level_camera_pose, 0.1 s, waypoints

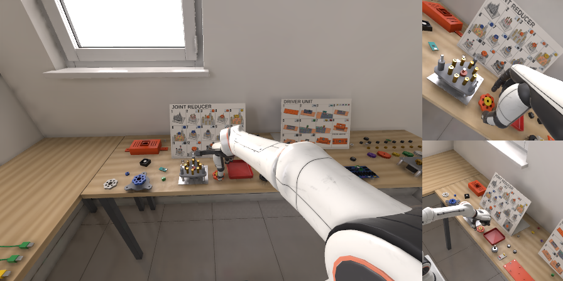R 35 533 544, -1 100 0, -11 -1 99, 41, tips 21 23 177, 22 110 178, 9 62 105, -14 57 94, -30 56 85. Base. Camera 586, 0 56 83, 100 0 0
R509633386499600500489499599041t500500500i500500500m500500500r500500500l500500500 B500500500

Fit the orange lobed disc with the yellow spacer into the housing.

R508638386499600500489499599041t500501500r499500500l500500499
